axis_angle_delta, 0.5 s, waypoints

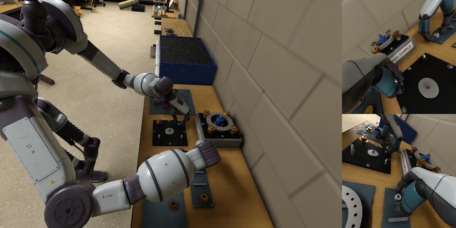R 762 -239 826, -1 0 -100, 38 92 0, 39, tips 21 28 153, 34 87 155, 9 88 154. L 697 28 831, 0 -1 -100, -98 22 -1, 9, tips 22 -40 153, 34 -69 155, 9 -70 154. Base. Camera 548 -707 1554, 9 74 -66, 100 -5 8

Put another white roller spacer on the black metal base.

right position: 0.0 0.0 0.0; gripper: 2.6; thumb: 0.0 0.6 0.0; index: 0.0 -0.9 0.0; middle: 0.1 -0.7 0.0
left position: 0.0 0.0 0.0; gripper: 1.1; thumb: 0.0 0.1 0.0; index: 0.0 -0.1 0.0; middle: 0.0 -0.1 0.0
base: 0.0 0.0 0.0
